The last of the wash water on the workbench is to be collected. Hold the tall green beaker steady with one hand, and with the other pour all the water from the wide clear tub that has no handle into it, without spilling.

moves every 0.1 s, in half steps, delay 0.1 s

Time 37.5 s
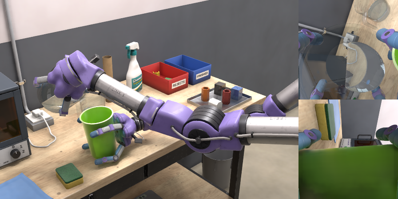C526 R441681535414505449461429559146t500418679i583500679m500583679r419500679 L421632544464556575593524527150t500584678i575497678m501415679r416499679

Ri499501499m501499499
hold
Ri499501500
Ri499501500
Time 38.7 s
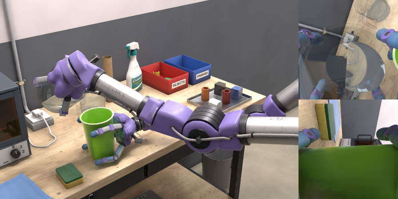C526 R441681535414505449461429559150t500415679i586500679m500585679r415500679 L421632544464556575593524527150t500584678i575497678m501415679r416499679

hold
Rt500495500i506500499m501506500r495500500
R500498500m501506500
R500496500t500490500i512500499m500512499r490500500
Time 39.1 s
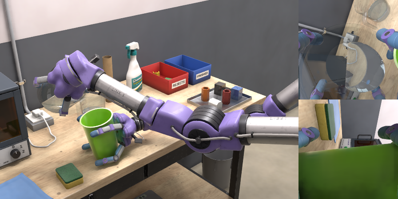C526 R441681535414505449461429559160t500411679i591500679m501590679r411500679 L421632544464556575593524527150t500584678i575497678m501415679r416499679

R502496499t500493500i507500500m500507500r493500500
R505498502i503500500m499503500
R509500505
R516500510
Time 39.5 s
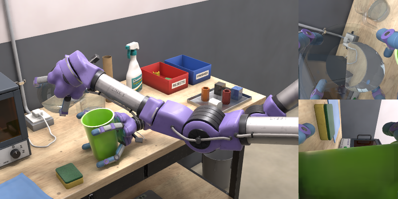C526 R442681536414506449461429559173t500404679i597500679m500597679r405500679 L421632544464556575593524527150t500584678i575497678m501415679r416499679

R524498513m500499500
R529498515
R532500516
R527500516
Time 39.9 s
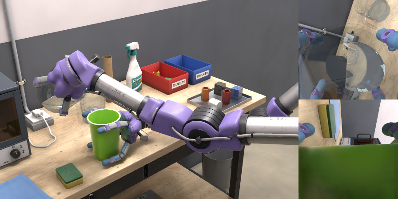C526 R448681539414506449461429559172t500404679i597500679m500596679r405500679 L421632544464556575593524527150t500584678i575497678m501415679r416499679

R519500513
R512500508
hold
hold
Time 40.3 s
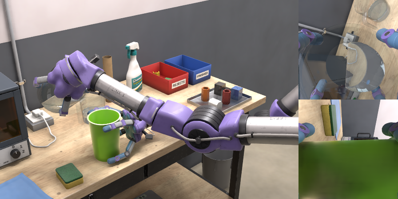C526 R451681541414506449461429559172t500404679i597500679m500596679r405500679 L421632544464556575593524527150t500584678i575497678m501415679r416499679

hold
hold
hold
hold
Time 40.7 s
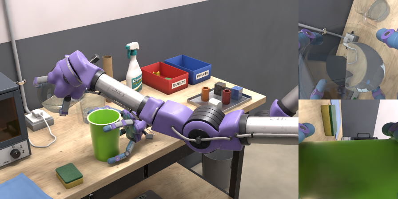C526 R451681541414505449461429559172t500404679i597500679m500596679r405500679 L421632544464556575593524527150t500584678i575497678m501415679r416499679

hold
hold
hold
R505500502 L506502504500502500500
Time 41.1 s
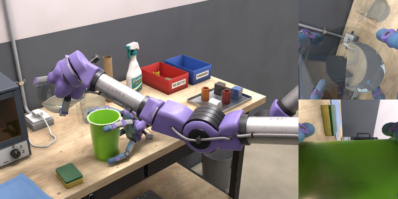C526 R451681541414505449461429559172t500404679i597500679m500596679r405500679 L421632544464556575593524527150t500584678i575497678m501415679r416499679

R510500507 L510506508498504501500
R515502509 L518510516499506503500
R515502509t500505500i495500500m500495500r504500500 L522514521499508503500
R509504505t500503501i494500501m500495501r504500501 L529520524498512501500
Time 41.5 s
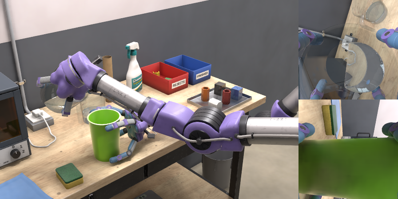C526 R454681542414506449461429559171t500405679i596500679m500595679r405500679 L424635547466556576594525523150t500584678i575497678m501415679r416499679

Rt500504500i495500500m500496500r504500500 L532522527496514502500
R500502500t500509500i499500500m500489500r511500500 L533524529497514503500
Rt500509500m500501500 L533522529497514503500
Rt500508500r511500500 L529518526497514503500
